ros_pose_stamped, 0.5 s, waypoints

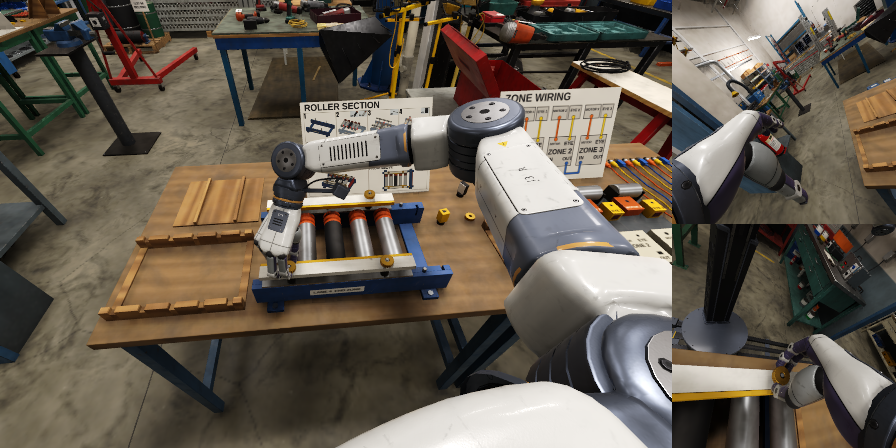R 492 -113 135, 0 -1 -100, -66 75 -1, 23, tips 16 30 124, 25 67 125, 7 67 125, -10 41 57, -21 40 52. L 440 394 484, 42 0 -91, -91 0 -42, 96, tips 15 12 123, 21 -106 124, 4 -106 125, -13 -107 122, -28 -104 102. Base. Camera 120 -38 647, 61 -31 -72, -45 -89 0
right_pose: {position: {x: 0.4920, y: -0.1128, z: 0.1350}, orientation: {x: 0.350, y: -0.937, z: 0.004, w: 0.000}}
right_gripper: {position: 0.0225}
right_thumb: {thumb_x: 0.0158, thumb_y: 0.0297, thumb_z: 0.1243}
right_index: {index_x: 0.0245, index_y: 0.0673, index_z: 0.1254}
right_middle: {middle_x: 0.0066, middle_y: 0.0672, middle_z: 0.1250}
right_ring: {ring_x: -0.0097, ring_y: 0.0409, ring_z: 0.0572}
right_little: {little_x: -0.0212, little_y: 0.0404, little_z: 0.0519}
left_pose: {position: {x: 0.4399, y: 0.3944, z: 0.4841}, orientation: {x: -0.690, y: 0.691, z: -0.153, w: 0.153}}
left_gripper: {position: 0.0960}
left_thumb: {thumb_x: 0.0150, thumb_y: 0.0120, thumb_z: 0.1231}
left_index: {index_x: 0.0211, index_y: -0.1057, index_z: 0.1242}
left_middle: {middle_x: 0.0040, middle_y: -0.1062, middle_z: 0.1253}
left_ring: {ring_x: -0.0126, ring_y: -0.1069, ring_z: 0.1215}
left_little: {little_x: -0.0282, little_y: -0.1044, little_z: 0.1022}
base: {forward: 0.0000, left: 0.0000, turn_left: 0.000}

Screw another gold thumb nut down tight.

right_pose: {position: {x: 0.4913, y: -0.1130, z: 0.1342}, orientation: {x: -0.097, y: -0.995, z: 0.000, w: -0.001}}
right_gripper: {position: 0.0083}
right_thumb: {thumb_x: 0.0164, thumb_y: 0.0465, thumb_z: 0.1194}
right_index: {index_x: 0.0229, index_y: 0.0596, index_z: 0.1235}
right_middle: {middle_x: 0.0062, middle_y: 0.0594, middle_z: 0.1223}
right_ring: {ring_x: -0.0106, ring_y: 0.0426, ring_z: 0.0556}
right_little: {little_x: -0.0208, little_y: 0.0405, little_z: 0.0519}
left_pose: {position: {x: 0.4409, y: 0.3954, z: 0.4845}, orientation: {x: -0.691, y: 0.692, z: -0.148, w: 0.150}}
base: {forward: -0.0001, left: -0.0001, turn_left: -0.001}
